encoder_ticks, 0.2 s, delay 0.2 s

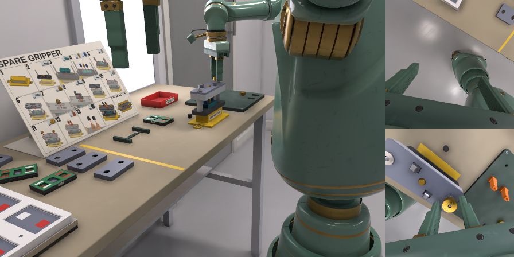R joints 80 84 -73 128 -127 108 154, 368 -370 129, 1 1 -100, 58 -82 0, 34. L joints 16 131 11 125 162 -95 62, 338 334 323, 0 0 -100, 0 -100 0, 110. Torso joints 285. Base. Camera 118 826 400, 26 -90 -35, -96 -26 -4
2962,3007,1219,3508,598,3278,3797,34,2228,3541,2170,3475,3894,962,2752,110,285,0,0,2048

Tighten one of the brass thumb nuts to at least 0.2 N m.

2961,3009,1218,3505,603,3277,3294,34,2228,3541,2170,3475,3894,962,2752,110,285,0,0,2048
